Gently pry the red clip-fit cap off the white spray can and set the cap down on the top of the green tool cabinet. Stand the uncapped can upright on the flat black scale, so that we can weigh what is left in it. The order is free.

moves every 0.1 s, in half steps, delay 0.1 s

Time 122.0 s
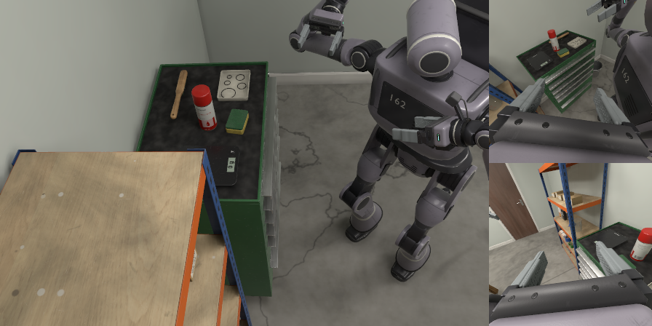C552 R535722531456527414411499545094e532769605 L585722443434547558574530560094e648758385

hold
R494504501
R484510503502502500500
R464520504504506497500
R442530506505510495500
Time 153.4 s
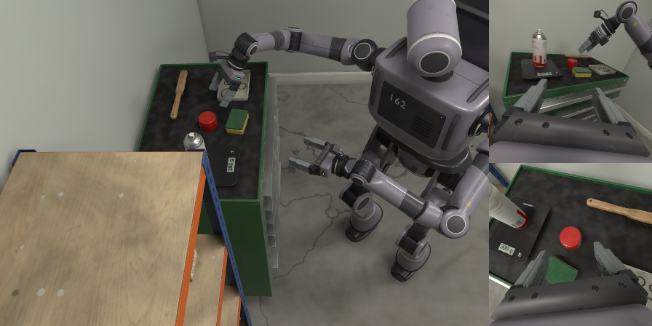C552 R451769535446581476459500591086e522761595 L516773470417512555556500583086e622791409

hold
hold
hold
hold
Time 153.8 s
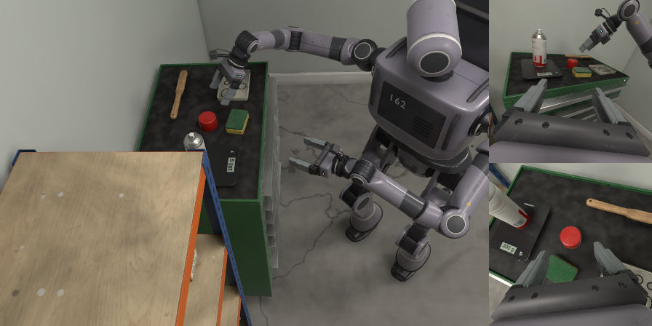C552 R451769535446581476459500591086e522761595 L516773470417512555556500583086e622791409

hold
hold
hold
hold
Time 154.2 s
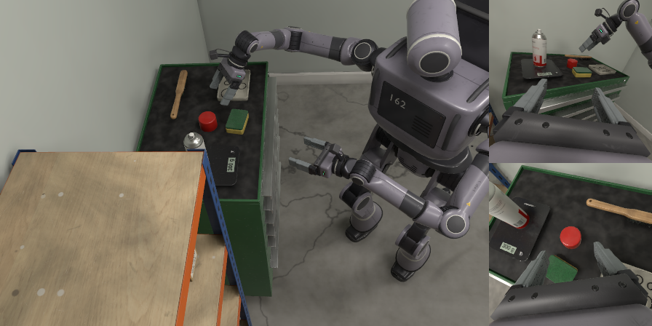C552 R451769535446581476459500591086e522761595 L516773470417512555556500583086e622791409

hold
hold
hold
hold
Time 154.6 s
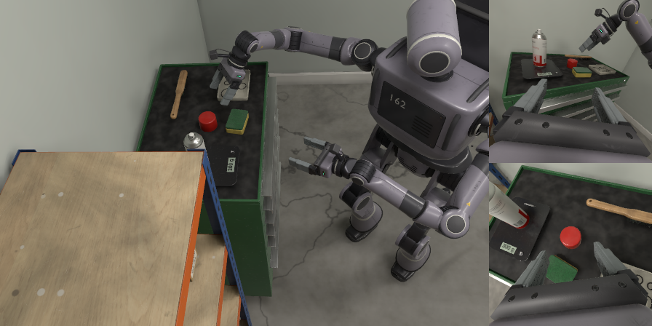C552 R451769535446581476459500591086e522761595 L516773470417512555556500583086e622791409

done
